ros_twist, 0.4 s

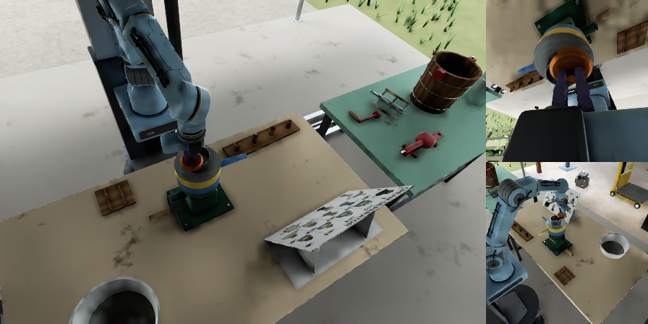R 572 -15 333, 1 0 -100, -22 -98 0, 11. Base. Camera 1032 -191 973, -48 36 -80, 50 86 9

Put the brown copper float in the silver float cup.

twist: {linear: {x: -0.063, y: 0.066, z: -0.017}, angular: {x: 0.00, y: 0.00, z: 0.00}}
gripper: {position: 0.000}
cmd_vel: {linear: {x: 0.000, y: 0.000}, angular: {z: 0.000}}
